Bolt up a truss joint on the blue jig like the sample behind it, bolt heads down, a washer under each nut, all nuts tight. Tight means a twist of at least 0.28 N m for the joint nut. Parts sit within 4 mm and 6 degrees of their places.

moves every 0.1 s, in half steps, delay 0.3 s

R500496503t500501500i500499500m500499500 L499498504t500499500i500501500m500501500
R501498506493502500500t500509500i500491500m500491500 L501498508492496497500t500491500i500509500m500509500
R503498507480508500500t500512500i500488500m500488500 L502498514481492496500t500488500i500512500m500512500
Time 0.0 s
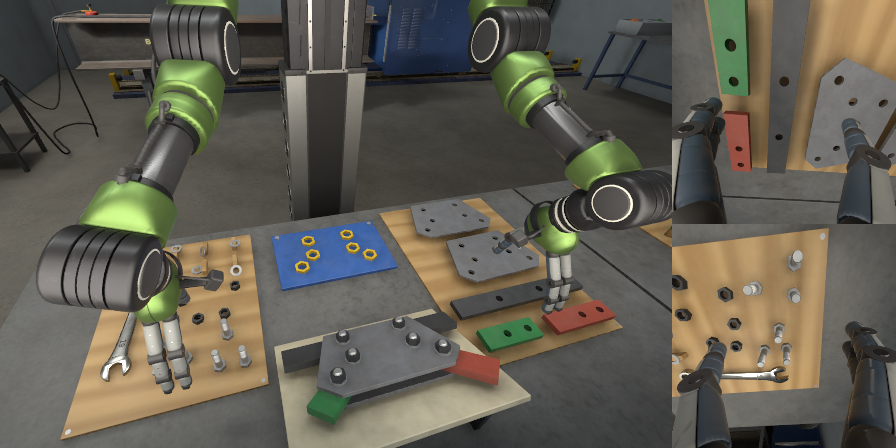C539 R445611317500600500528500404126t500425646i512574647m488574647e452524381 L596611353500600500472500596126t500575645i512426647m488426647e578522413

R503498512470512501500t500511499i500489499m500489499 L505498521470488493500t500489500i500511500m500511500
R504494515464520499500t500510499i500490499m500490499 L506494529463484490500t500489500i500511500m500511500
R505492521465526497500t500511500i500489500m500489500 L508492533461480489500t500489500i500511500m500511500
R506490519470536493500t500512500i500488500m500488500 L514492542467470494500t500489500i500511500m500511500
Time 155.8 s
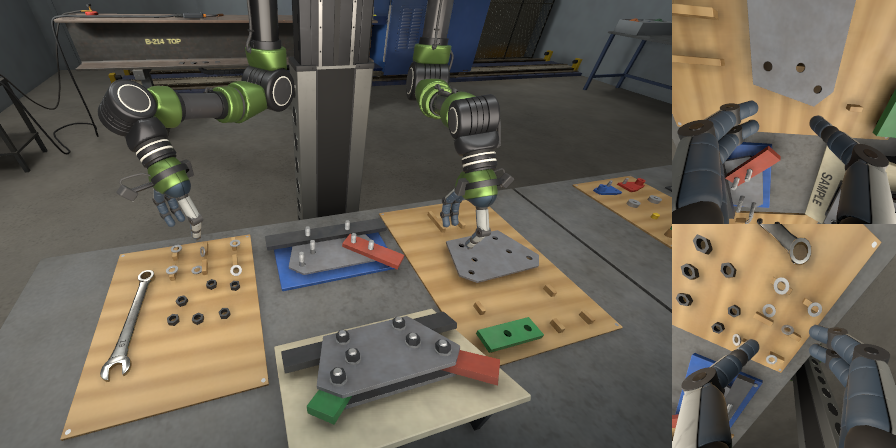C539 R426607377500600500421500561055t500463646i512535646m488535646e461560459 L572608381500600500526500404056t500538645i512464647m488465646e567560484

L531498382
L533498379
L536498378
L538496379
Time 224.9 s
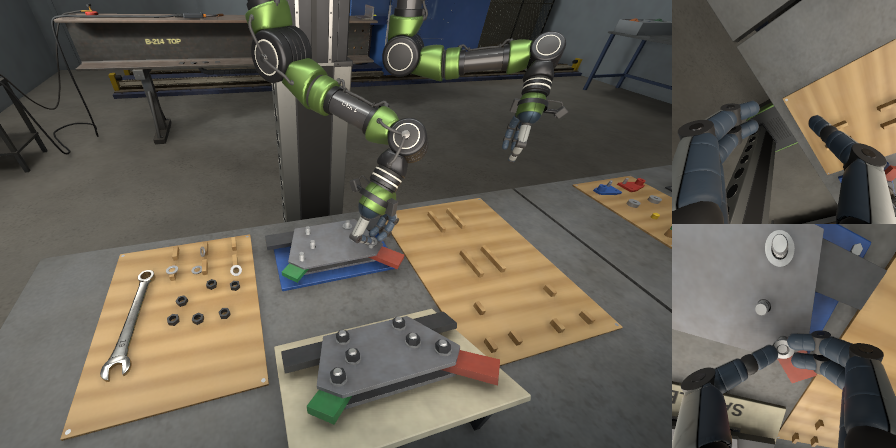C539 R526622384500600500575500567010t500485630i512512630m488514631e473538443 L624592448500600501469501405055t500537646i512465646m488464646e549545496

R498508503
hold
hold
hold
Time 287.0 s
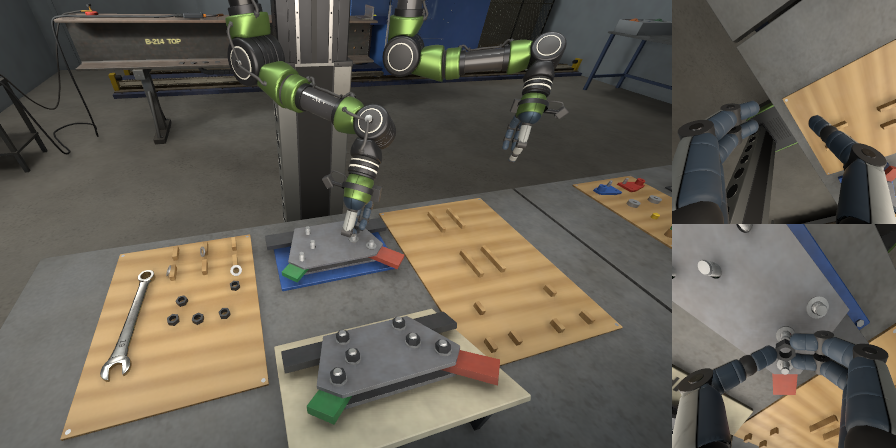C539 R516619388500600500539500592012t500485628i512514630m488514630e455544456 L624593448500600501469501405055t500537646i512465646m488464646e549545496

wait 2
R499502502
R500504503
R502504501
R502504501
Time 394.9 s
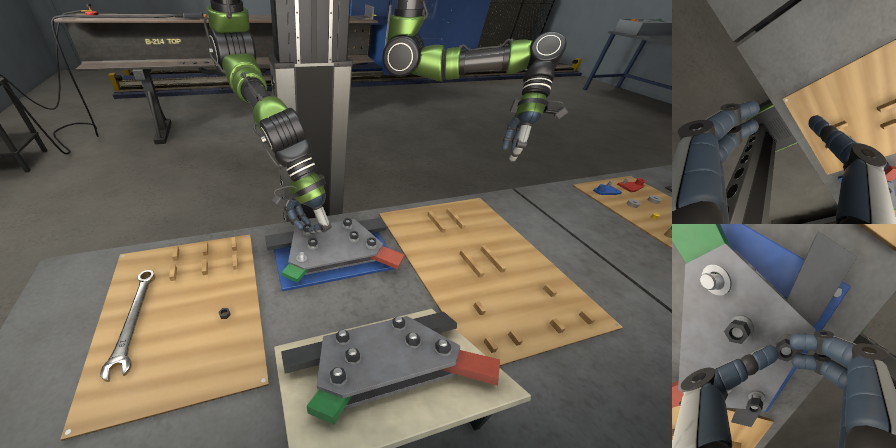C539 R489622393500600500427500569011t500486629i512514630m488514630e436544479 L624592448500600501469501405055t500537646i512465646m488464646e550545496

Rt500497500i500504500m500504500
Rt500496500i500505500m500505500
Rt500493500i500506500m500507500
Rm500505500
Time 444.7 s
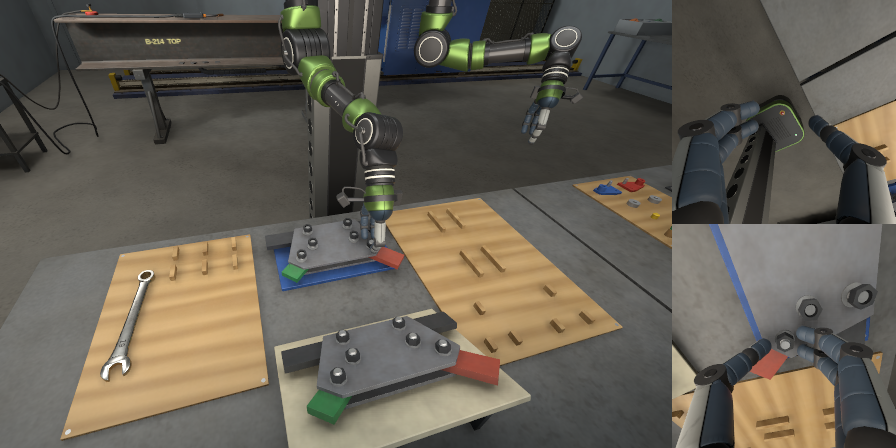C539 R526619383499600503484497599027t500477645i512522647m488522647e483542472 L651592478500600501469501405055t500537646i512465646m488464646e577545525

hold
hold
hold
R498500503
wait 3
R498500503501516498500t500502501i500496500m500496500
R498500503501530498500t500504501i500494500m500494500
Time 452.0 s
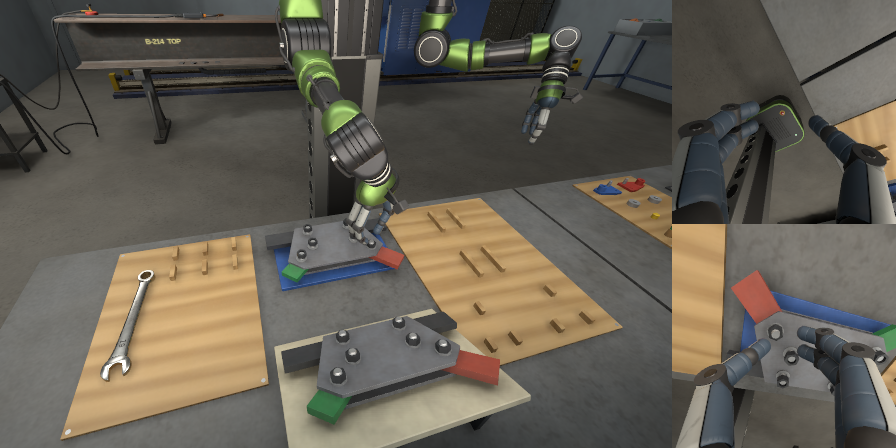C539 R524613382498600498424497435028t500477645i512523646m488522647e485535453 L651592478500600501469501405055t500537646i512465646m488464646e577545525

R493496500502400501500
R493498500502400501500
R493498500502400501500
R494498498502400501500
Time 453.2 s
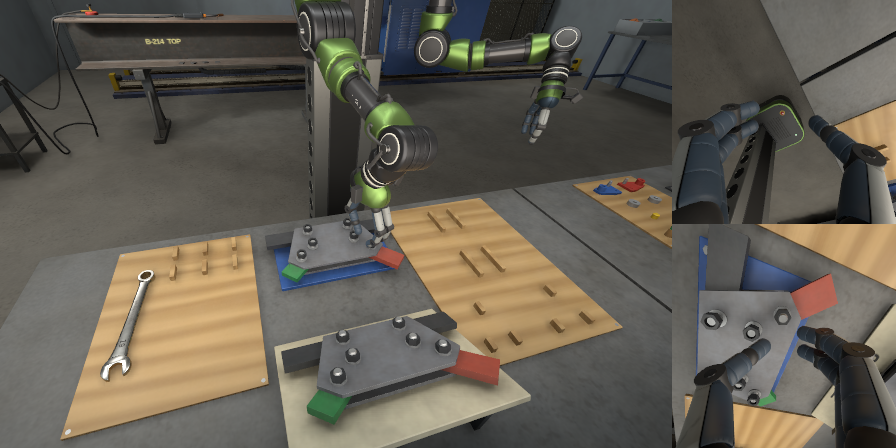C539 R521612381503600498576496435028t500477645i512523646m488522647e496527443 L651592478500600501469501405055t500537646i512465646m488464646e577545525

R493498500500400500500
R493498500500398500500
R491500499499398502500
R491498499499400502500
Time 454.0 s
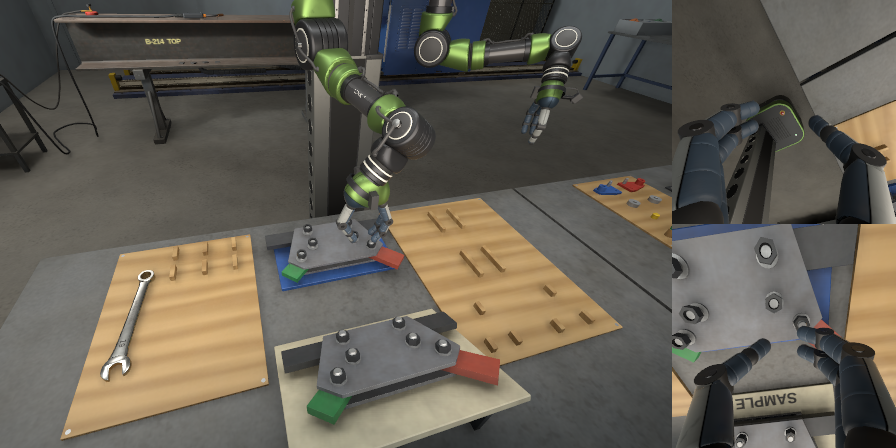C539 R520612379503600501595497532028t500477645i512523646m488522647e493535456 L651592478500600501469501405055t500537646i512465646m488464646e577545525

R493498500497402500500
R493498500497426500500
R496500499497454500500
hold
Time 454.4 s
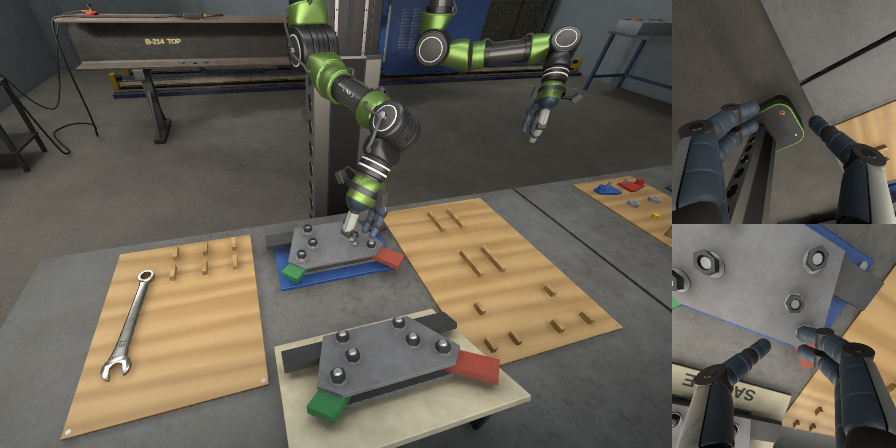C539 R519612379503600503564496577028t500477645i512523646m488522647e488539464 L651592478500600501469501405055t500537646i512465646m488464646e577545525

hold
hold
hold
hold
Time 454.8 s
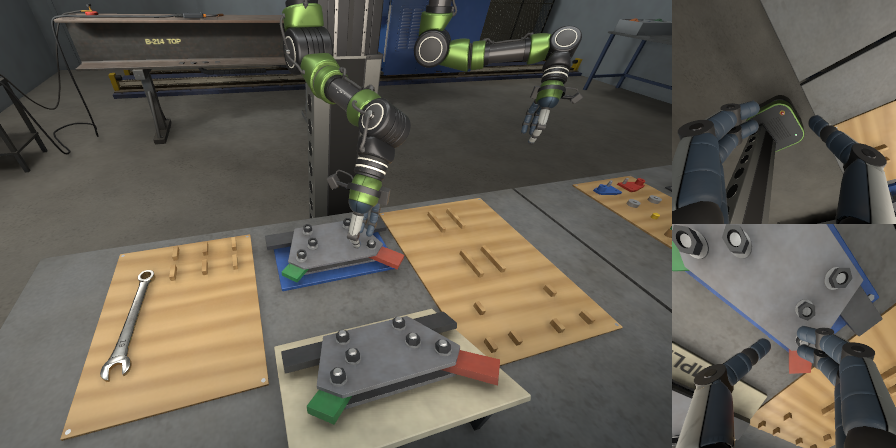C539 R519612379501600503542497591028t500477645i512523646m488522647e485541468 L651592478500600501469501405055t500537646i512465646m488464646e577545525

B493500500
B482500500
B474500500
B477499500
R496494509
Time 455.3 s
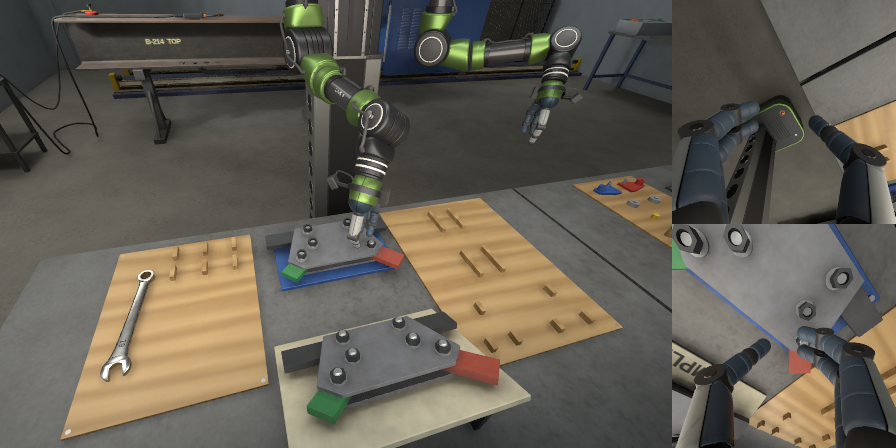C539 R519613379501600503542497591028t500477645i512523646m488522647e484541469 L651593478500600501469501405055t500537646i512465646m488464646e577545526

hold
hold
hold
hold
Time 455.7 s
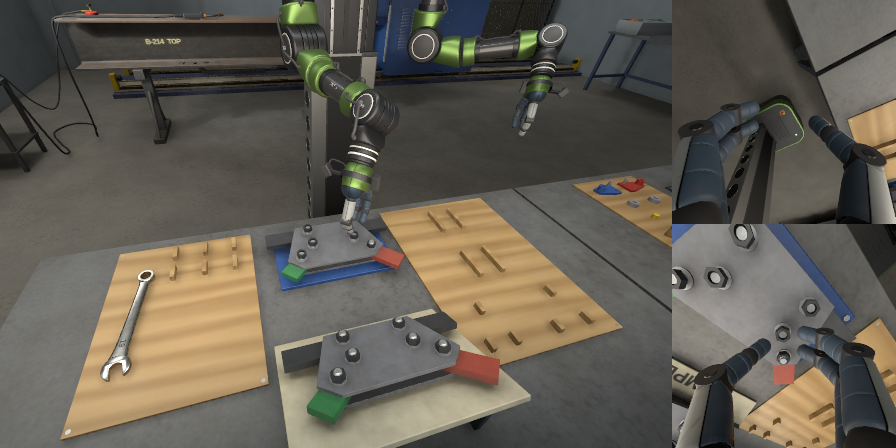C539 R515611390502600502542498591028t500477645i512523646m488522647e481541478 L648592489500600500469500405055t500537646i512465646m488464646e574545535

hold
hold
hold
hold
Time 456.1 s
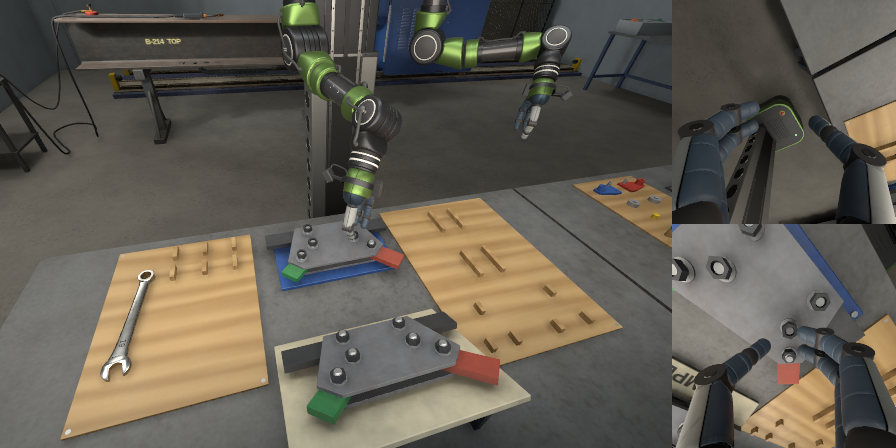C539 R516613386501600503542497591028t500477645i512523646m488522647e482541477 L649593485500600501469501405055t500537646i512465646m488464646e574545534

hold
hold
hold
hold
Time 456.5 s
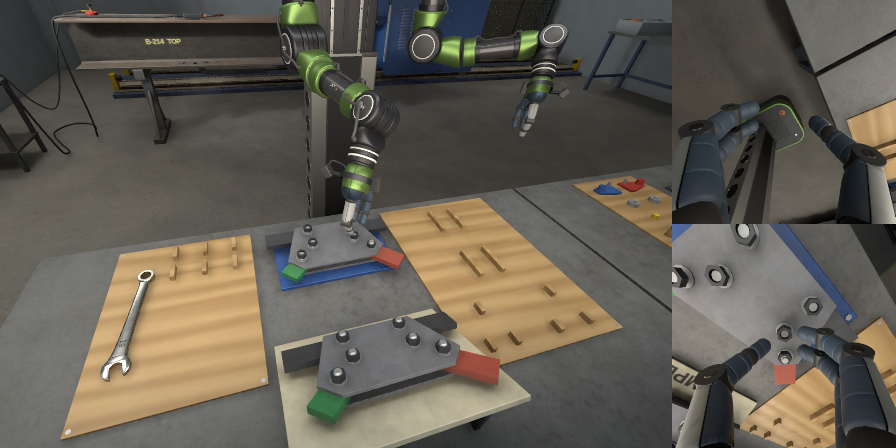C539 R516612388501600502542497591028t500477645i512523646m488522647e482541477 L648592487500600501469501405055t500537646i512465646m488464646e574545534

R496500505
R497514508
R499532509
R500540507
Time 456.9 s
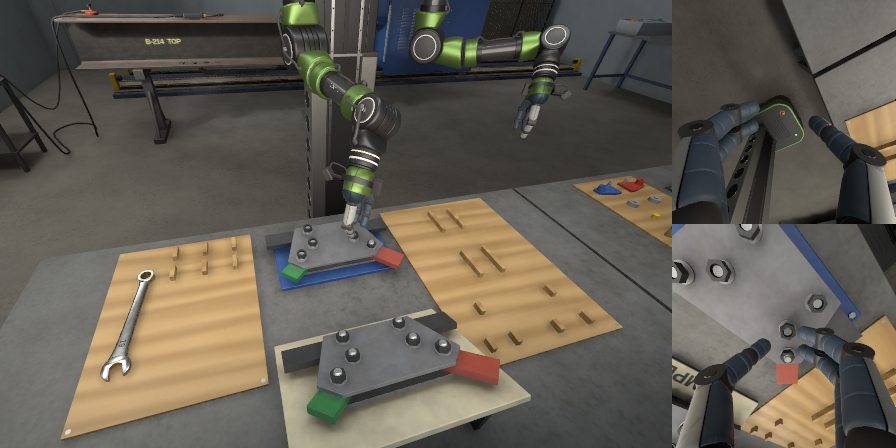C539 R516613387501600503542497591028t500477645i512523646m488522647e482541477 L649593486500600501469501405055t500537646i512465646m488464646e574545534

R499536504
R498524503
R498512503
hold
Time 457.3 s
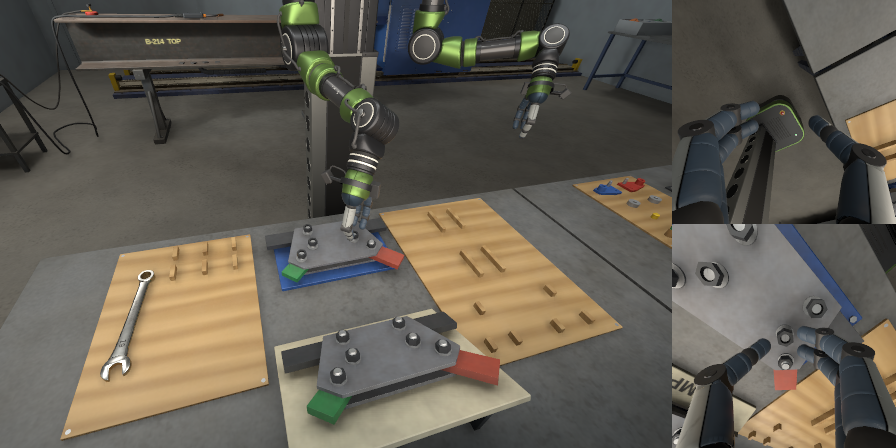C539 R516616389501600503542497591028t500477645i512523646m488522647e482541477 L649592487500600501469501405055t500537646i512465646m488464646e574545534

hold
hold
hold
hold
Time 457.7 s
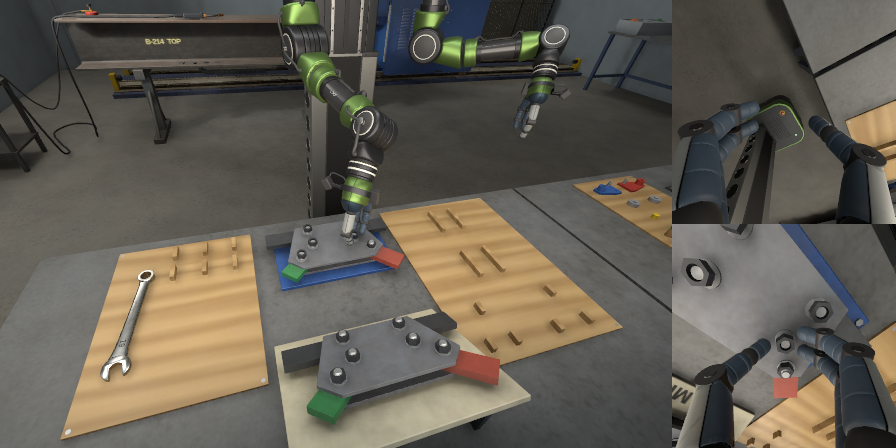C539 R516619389501600502542497591028t500477645i512523646m488522647e482541477 L649592487500600501469501405055t500537646i512465646m488464646e574545534

hold
hold
R497498500 L499498502
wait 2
R500498500500494500500t500505500i500495500m500495500
R500498500500488500500
R499498502500492500500t500505500m500495500
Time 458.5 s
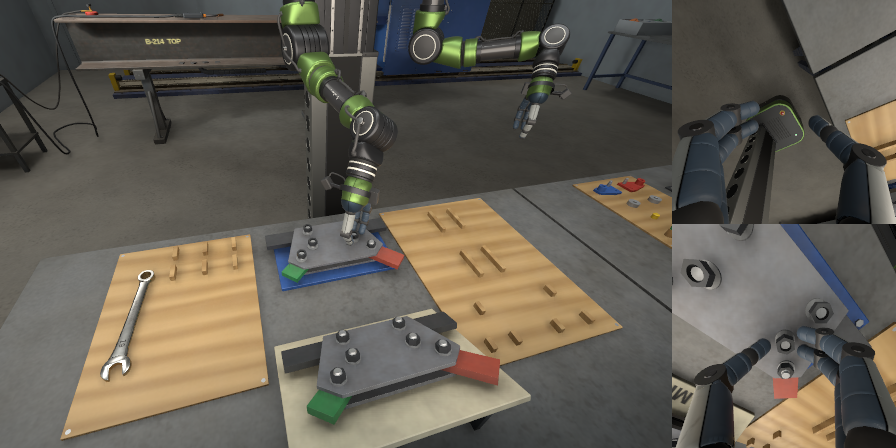C539 R516619388501600502542497591028t500477645i512523646m488522647e482541477 L649592487500600501469501405055t500537646i512465646m488464646e574545534

R499498502500508500500t500505500i500495500m500495500
R498500503500550500500
R499500502500592500500t500504499i500497499m500496499
R499500502500624500500t500514494i500490496m500489496
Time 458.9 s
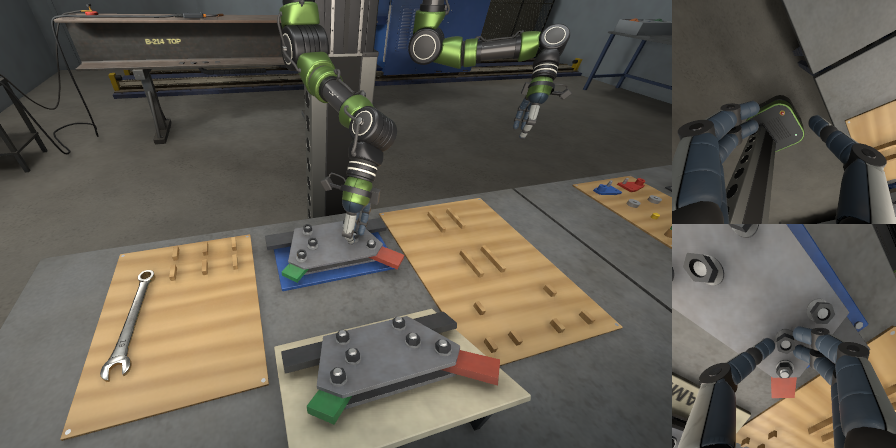C539 R516619388501600503538497592018t500482645i512518646m488517647e482541477 L649592487500600501469501405055t500537646i512465646m488464646e574545534

R499498502499638502500t500519490i500486494m500485493
R498498503500644503500t500520490
R498496503500646503500i500485494
R499496504500646503500t500522489i500483493m500487494
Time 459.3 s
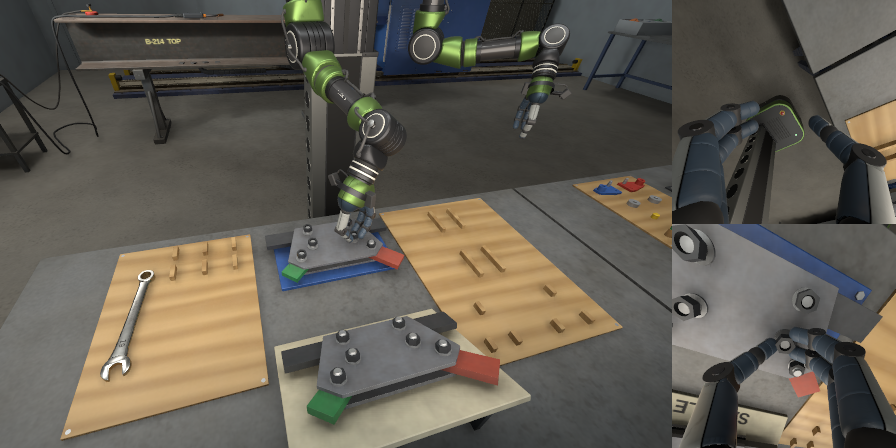C539 R516620388503600502582496557009t500486644i512514646m488510645e487537469 L649592486500600501469501405055t500537646i512465646m488464646e574545534

R500494503502646501500t500523488i500482492m500486494
R500494503502646501500
R502494501502646501500
R503494502503646500500
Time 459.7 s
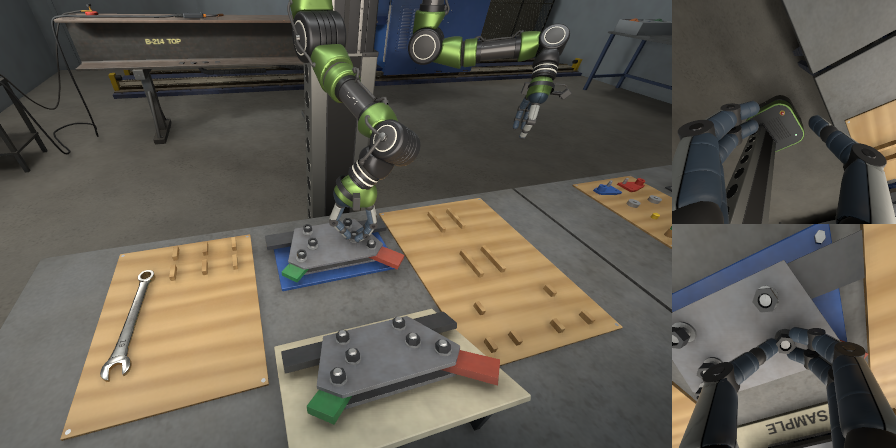C539 R515620389503600499598496481008t500486644i512514645m488510645e493529456 L648592487500600501469501405055t500537646i512465646m488464646e574545534

R504496501503646500500
R503496500501646498500
R504496498501648498500t500522489i500483493m500488495
R504496498500648497500
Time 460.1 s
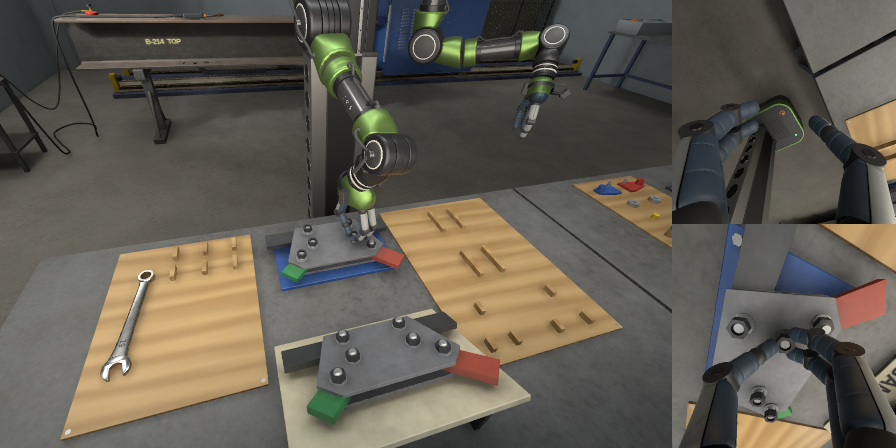C539 R515620389501600497563497422008t500486644i512514645m488509645e494523447 L649592487500600501469501405055t500537646i512465646m488464646e574545534

R504496498500648497500
R502496497500646497500
R502496497500646497500
R502496497498648496500t500521490m500489495
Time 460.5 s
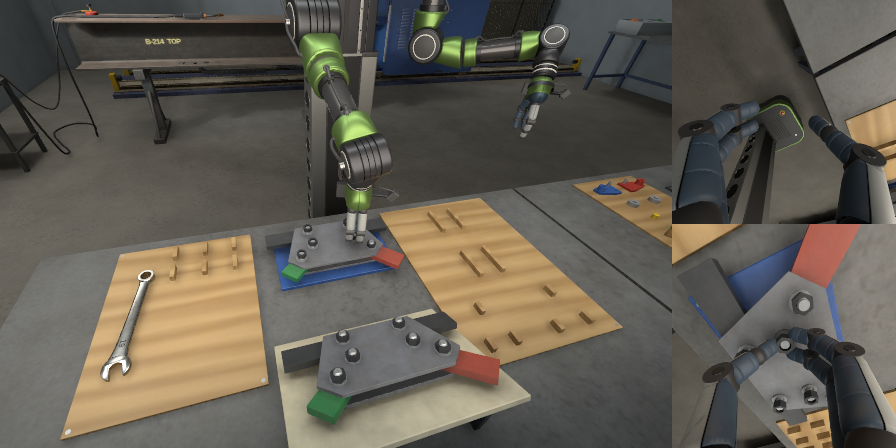C539 R516620389498600497478496402008t500486644i512514645m488509645e488525447 L649592487500600501469501405055t500537646i512465646m488464646e574545534

R501496496498648496500
R501496496498648496500
R499496494498648496500
R499496494495648496500
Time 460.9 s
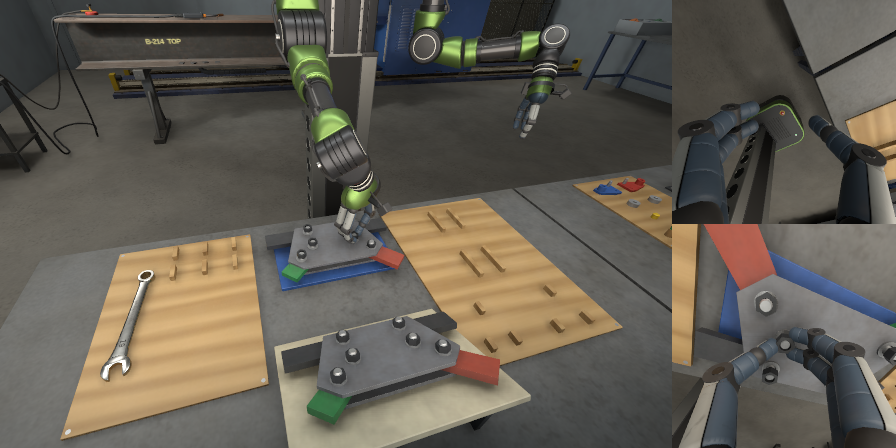C539 R516620389496600499415496447008t500486644i512514645m488509645e481534459 L649592487500600501469501405055t500537646i512465646m488464646e574545534

R498496496495648496500t500520490i500484493m500490495
R498496496494642498500
R496496495494634498500
R496496495494602498500
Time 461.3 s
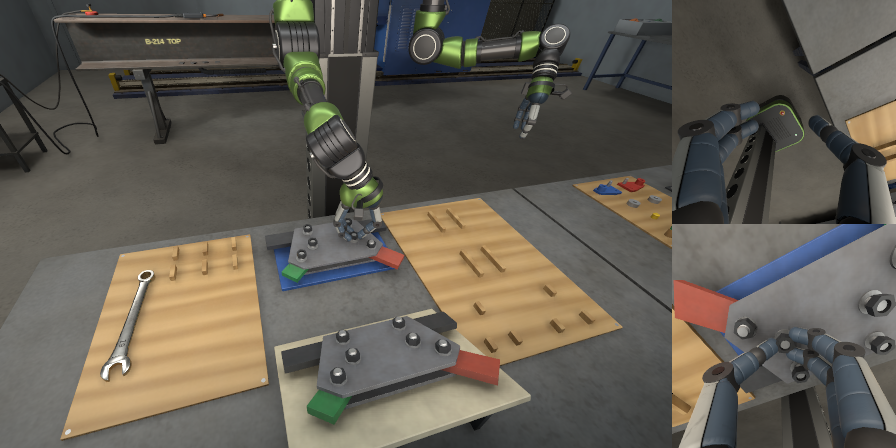C539 R516620389496600503403495524008t500486644i512514645m488509645e477540472 L649592487500600501469501405055t500537646i512465646m488464646e574545534

R498496496494562498500
R497496498494530498500
Rt500521489i500482492m500489495
hold
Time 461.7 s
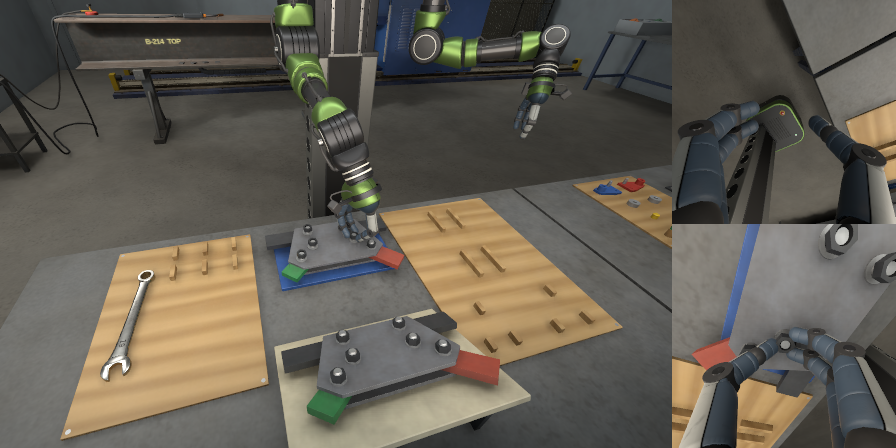C539 R517620389498600504434496575008t500486644i512514645m488509645e477542479 L649593487500600501469501405055t500537646i512465646m488464646e574545534

hold
Rt500522489m500488494
Rt500520490i500483493m500489495
R494494498500498500500t500509496i500492497m500495498
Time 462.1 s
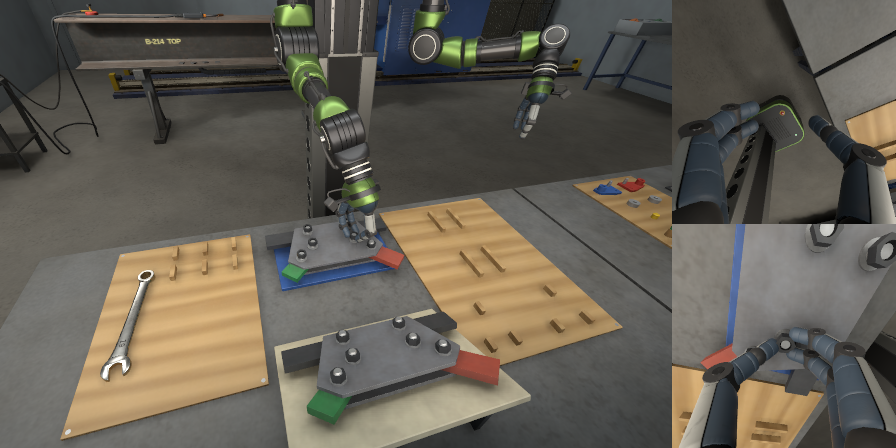C539 R517620389498600502438497579008t500487644i512514645m488509645e477542480 L649592487500600501469501405055t500537646i512465646m488464646e574545534

R494492498500494500500t500499500i500501500m500501500
R494490501500468500500t500498500i500502500m500502500
R494492501497430500500t500498500i500503500m500503500
R496494499498396499500t500497500i500504500m500503500
R498498499498374499500t500495500i500504500m500509500
R501496498500364497500t500495500i500504500m500509501
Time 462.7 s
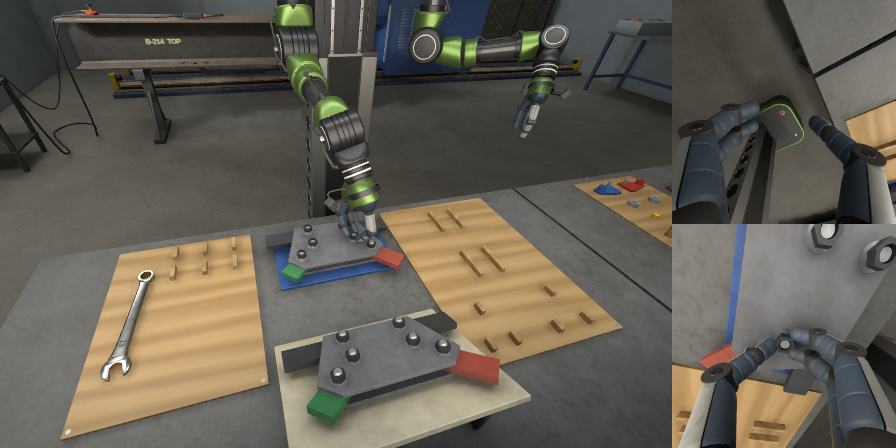C539 R516620389498600503435496576012t500484644i512516646m488511645e477542479 L649592487500600501469501405055t500537646i512465646m488464646e574545534

R501496498500358497500t500494501i500503501
R501496498501356496500t500498501
R502496501501356496500m500502501
R502496501502356497500
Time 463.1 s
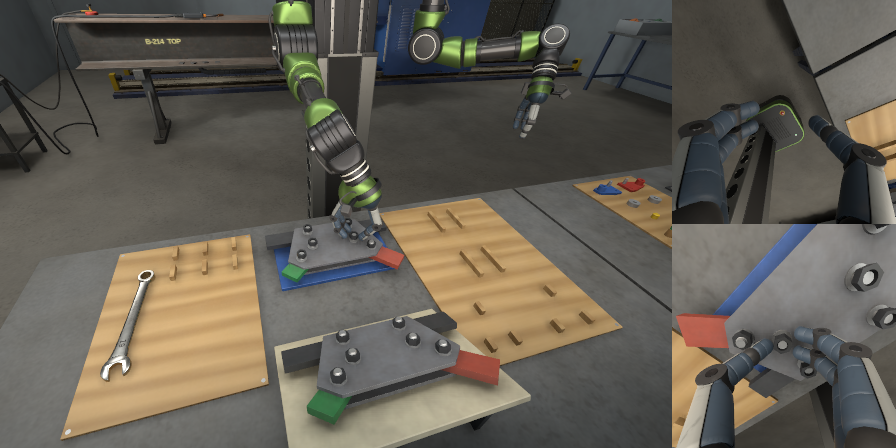C539 R516619389496600501401496515025t500478645i512521646m488519645e477539470 L649592487500600501469501405055t500537646i512465646m488464646e574545534

R500496503501358498500t500501500
R498496503503358500500
R498496503502358501500
R498496503502356501500
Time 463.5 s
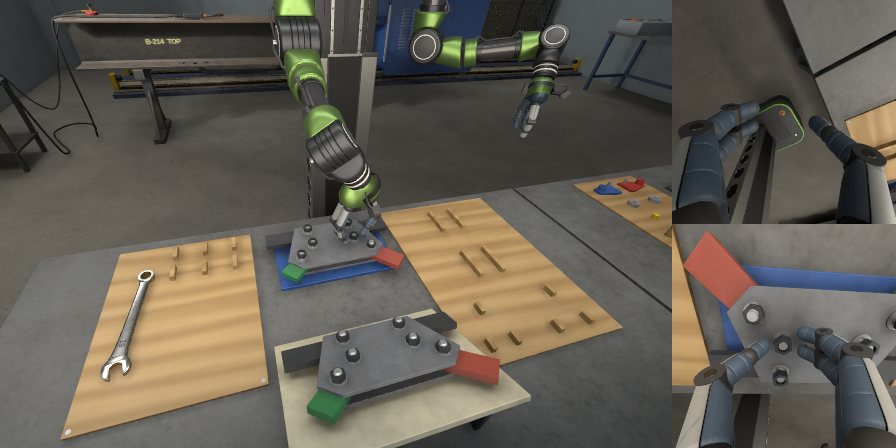C539 R516619389497600498414496449029t500476645i512522647m488522646e480534460 L649592486500600501469501405055t500537646i512465646m488464646e574545534

R498496503502356501500
R499496504502356501500
R499494504502356501500
R498496506500356503500
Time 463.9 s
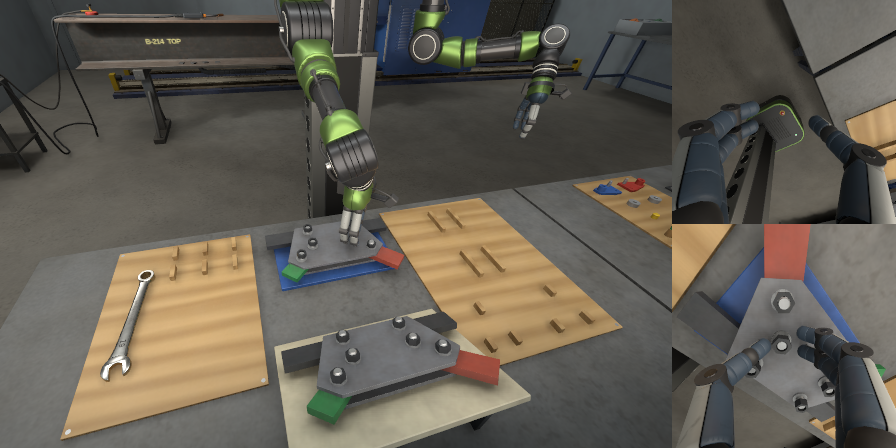C539 R516619388500600496475496403028t500477645i512522647m488522647e486526448 L649592487500600501469501405055t500537646i512465646m488464646e574545534

R498496503500356503500
R496496505500356503500
R498496503500356503500
R498498503500358503500
